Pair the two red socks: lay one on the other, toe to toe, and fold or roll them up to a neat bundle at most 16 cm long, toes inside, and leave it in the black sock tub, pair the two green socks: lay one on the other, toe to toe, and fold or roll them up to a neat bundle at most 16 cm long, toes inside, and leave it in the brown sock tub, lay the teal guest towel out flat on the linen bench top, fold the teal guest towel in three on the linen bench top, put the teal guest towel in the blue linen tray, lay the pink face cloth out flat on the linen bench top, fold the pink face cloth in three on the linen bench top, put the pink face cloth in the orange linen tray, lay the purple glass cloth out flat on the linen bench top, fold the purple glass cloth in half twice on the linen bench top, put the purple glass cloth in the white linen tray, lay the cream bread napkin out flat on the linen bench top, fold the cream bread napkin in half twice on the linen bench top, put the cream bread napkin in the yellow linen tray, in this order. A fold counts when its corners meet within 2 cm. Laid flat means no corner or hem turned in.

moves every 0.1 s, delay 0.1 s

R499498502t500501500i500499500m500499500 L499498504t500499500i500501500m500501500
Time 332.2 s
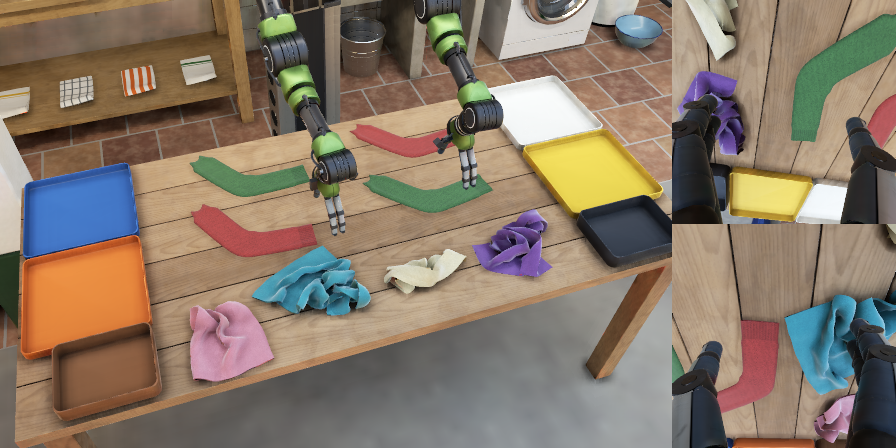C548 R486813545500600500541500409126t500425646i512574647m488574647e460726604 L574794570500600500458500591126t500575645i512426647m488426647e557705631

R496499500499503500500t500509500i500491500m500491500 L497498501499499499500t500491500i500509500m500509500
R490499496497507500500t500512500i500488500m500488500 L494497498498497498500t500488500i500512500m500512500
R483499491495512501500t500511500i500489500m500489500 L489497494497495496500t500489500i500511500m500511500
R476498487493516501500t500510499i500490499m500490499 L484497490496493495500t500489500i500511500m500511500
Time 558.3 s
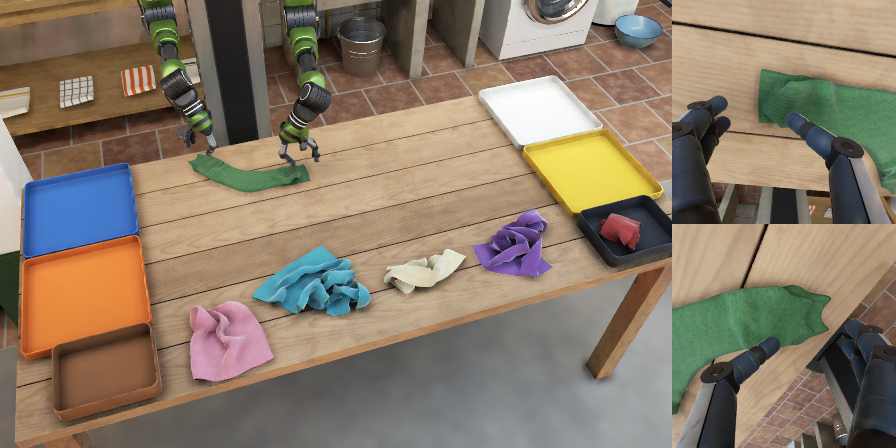C548 R387833632500600500420500560065t500488645i512569647m488569647e347766724 L461832618500600500406500466057t500510646i512436647m488436647e463763709

hold
hold
hold
R499505497500498500500t500486501i500496500m500496500
R498509494499496500500t500478501i500488500m500489500
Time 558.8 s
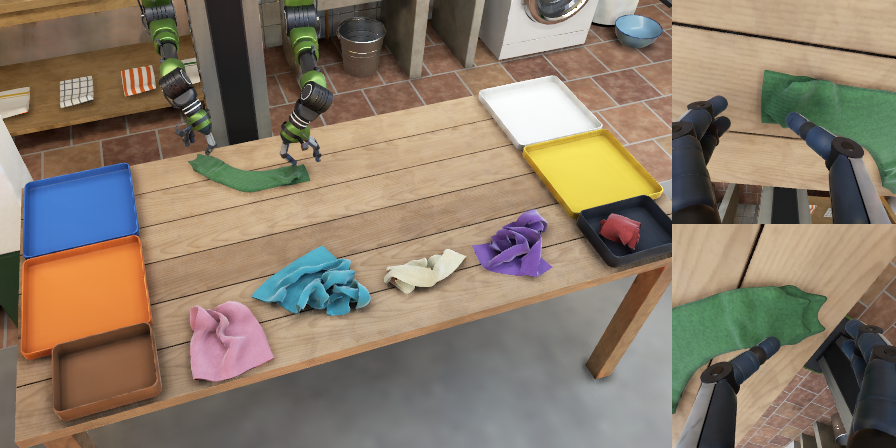C548 R387833633500600500420500560065t500488645i512569647m488569647e347766725 L461832618500600500406500466057t500510646i512436647m488436647e464763709

R498509494499496500500t500481500m500489500
Ri500489499m500489499
Ri500489500m500489500
R499500500500499500500i500488500m500489500
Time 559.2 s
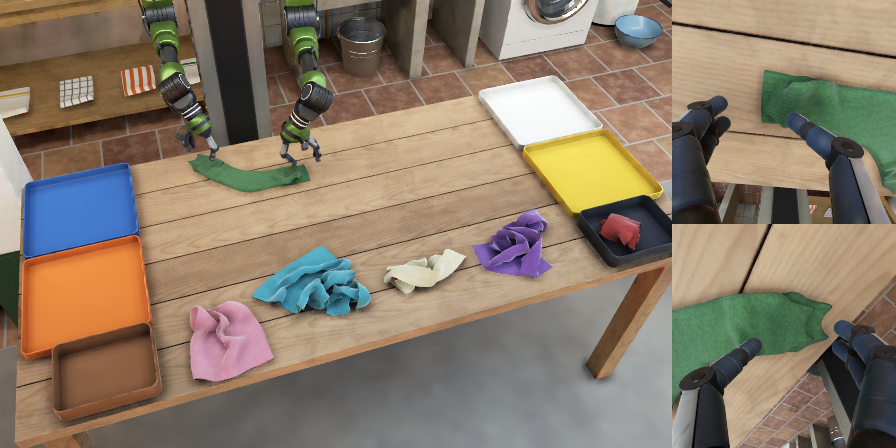C548 R386836631500600500418500557073t500467646i512557647m488557647e348766723 L461832618500600500406500466057t500510646i512436647m488436647e464763709

Ri500488500m500488500
Ri500488500m500488500
Ri500488500m500488500
Rt500502500i500499500m500499500
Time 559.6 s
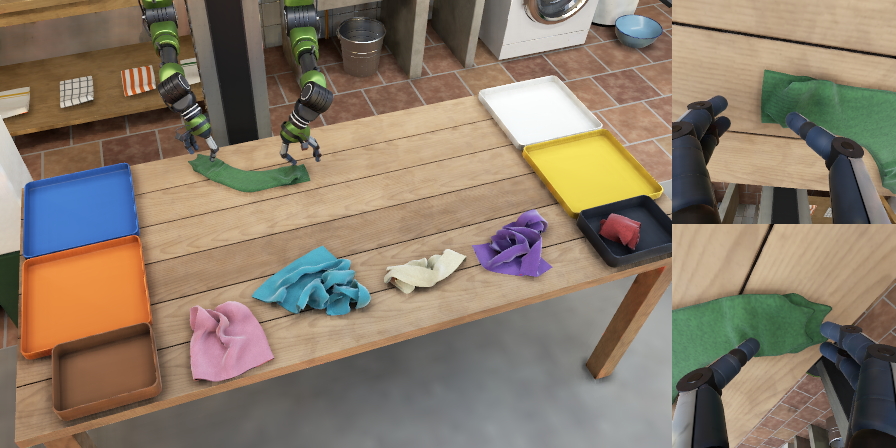C548 R386836631500600500417500556060t500466645i512543647m488543647e348767723 L461832618500600500406500466057t500510646i512436647m488436647e463763709

Rt500511498i500494499m500494499
R500500501t500501500i500499500m500499500
R500502501t500508498i500490499m500490499
R500506501t500494501i500497500m500496500
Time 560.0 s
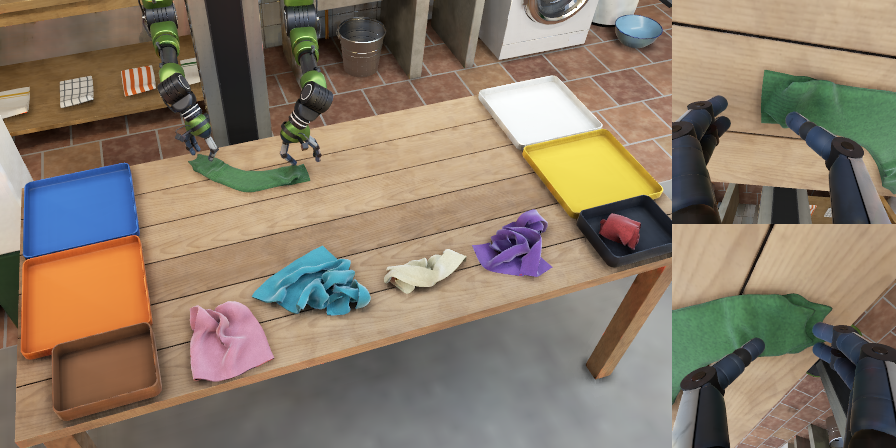C548 R386836631500600500417500556047t500472645i512536646m488537646e348767723 L461832618500600500406500466057t500510646i512436647m488436647e464763709

R500510501499500499500
R500514501
R500516501499500499500
R500516501
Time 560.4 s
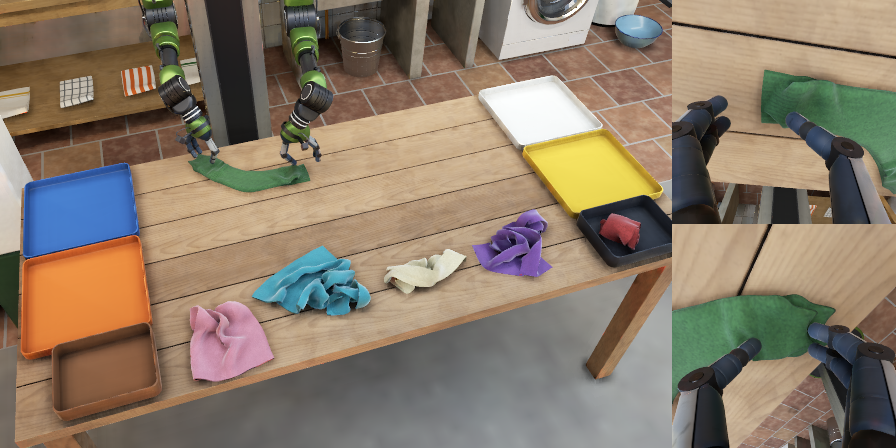C548 R386839631500600499417501556048t500467645i512533646m488532646e348767723 L461832618500600500406500466057t500510646i512436647m488436647e464763709

R500513502
R500510501
hold
hold
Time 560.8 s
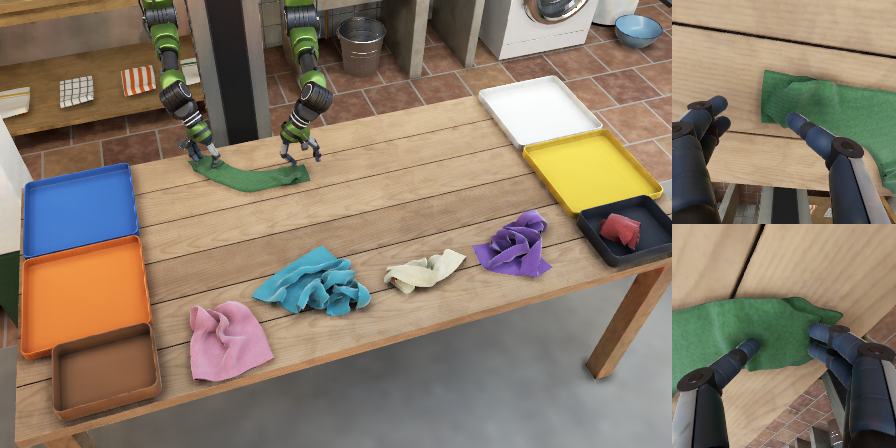C548 R386843631501600499417501556049t500466646i512533646m488532646e349767722 L461832618500600500406500466057t500510646i512436647m488436647e464763709

hold
Rt500499500
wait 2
R502501500t500505500i500496500m500496500
R504501498
R506501497t500505500i500496500m500496500
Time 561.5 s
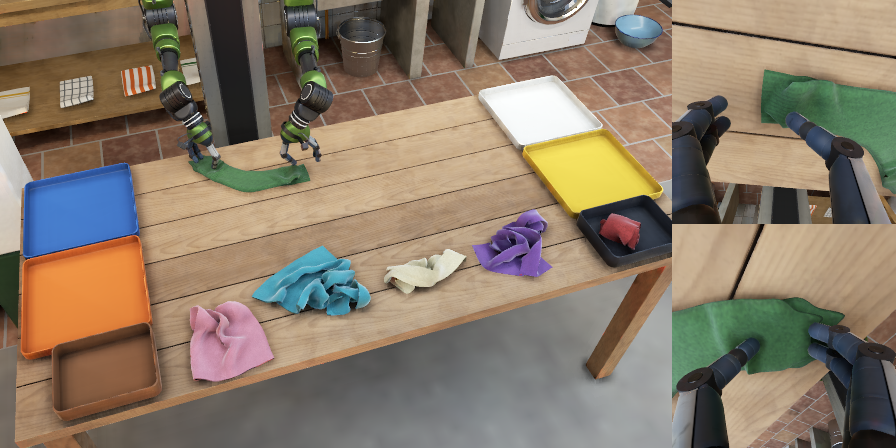C548 R386844631501600499417501556049t500467646i512533646m488532646e349767722 L461832618500600500406500466057t500510646i512436647m488436647e464763709

R506501497t500505500i500496500m500496500
R507501497t500505500i500496500m500496500
R507501496t500505500i500496500m500496500
Rt500505500i500496500m500496500
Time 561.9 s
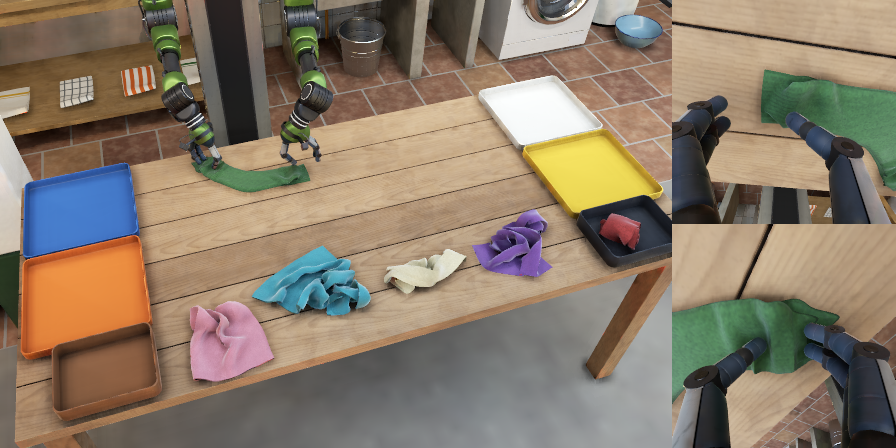C548 R388844629501600499417501556037t500474645i512528646m488528646e349767720 L461832618500600500406500466057t500510646i512436647m488436647e464763709

Rt500504500i500496500m500496500
Rt500504500i500496500m500496500
Rt500504500i500496500m500496500
Ri500496501m500496501
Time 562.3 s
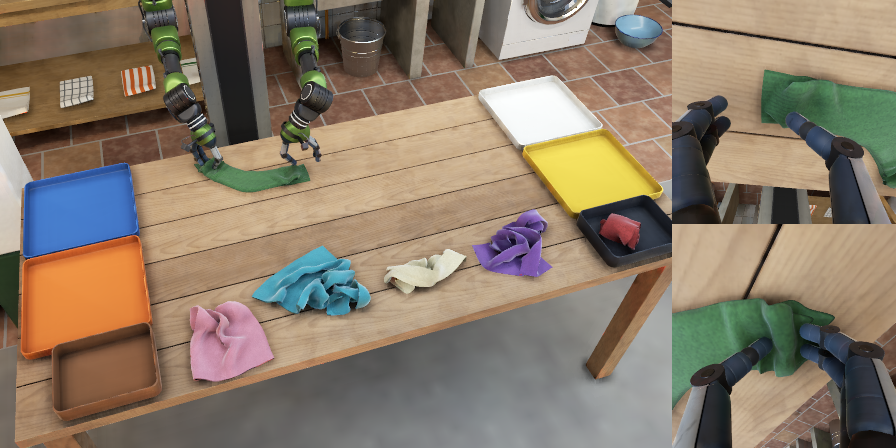C548 R389844628501600499417501556027t500480645i512524646m488523646e349767719 L461832618500600500406500466057t500510646i512436647m488436647e464763709

Rt500504501i500496501m500496501
Ri500496500m500496500
Rt500504500i500494500m500494500
Rt500506500i500494500m500494500
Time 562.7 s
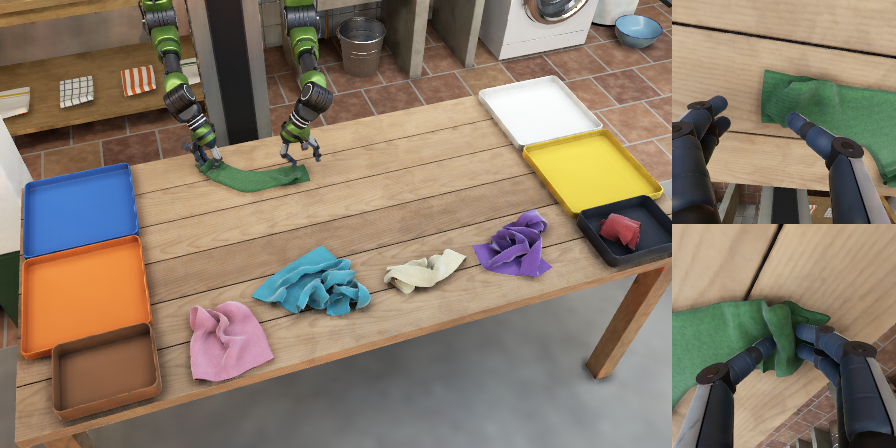C548 R389844628501600499417502556019t500484646i512520647m488520647e349767719 L461832618500600500406500466057t500510646i512436647m488436647e464763709

Ri500495500m500495500
Rt500505500i500494500m500494500
Rt500506500i500494500m500494500
Rt500504500i500494500m500494500
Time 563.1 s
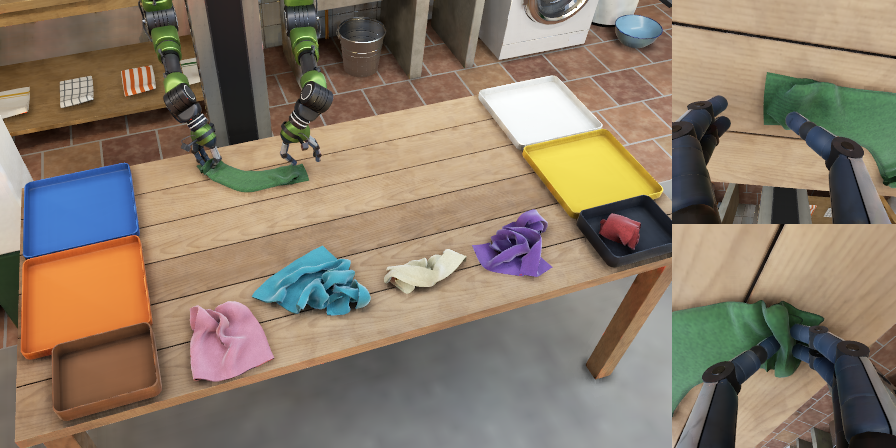C548 R389844628501600499417502556009t500488646i512514647m488515647e349767719 L461832618500600500406500466057t500510646i512436647m488436647e464763709

Rt500501499i500493499m500493499
Ri500492499m500492499
Ri500492499m500491499
Ri500492499m500497499
Rt500506498i500495497m500495497
Rt500510496i500493496m500493496
Rt500512496i500492496m500491496
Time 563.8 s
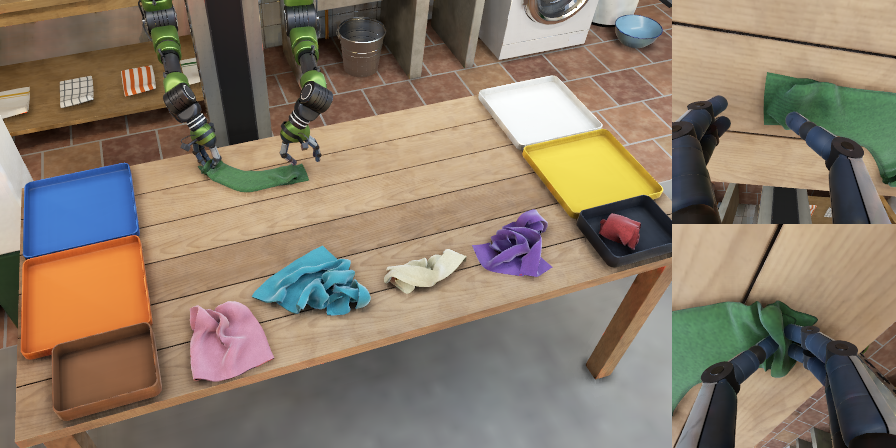C548 R389844628501600499417502556006t500486646i512508648m488510648e349767719 L461832618500600500406500466057t500510646i512436647m488436647e464763708

hold
R500500501
R502497500
R504492499
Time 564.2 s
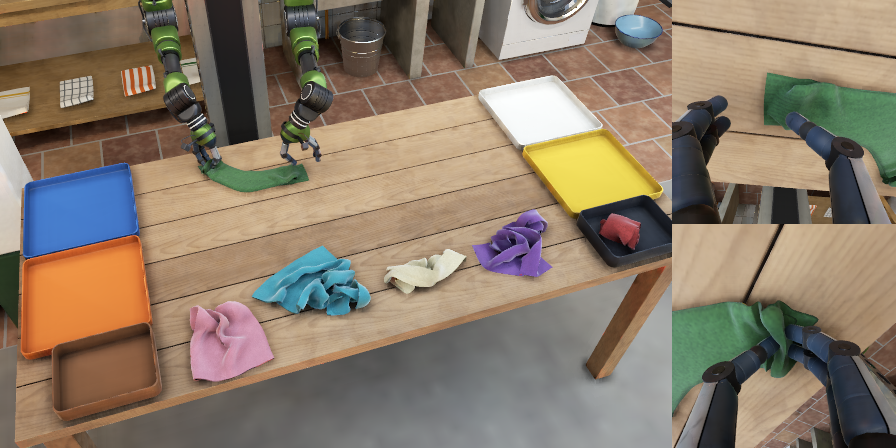C548 R389844628501600499417502556005t500487646i512509647m488510647e349767719 L461832618500600500406500466057t500510646i512436647m488436647e464763708

R506486496501500501500
R509481494501500502500
R511478493503500505500
R512478492505500507500
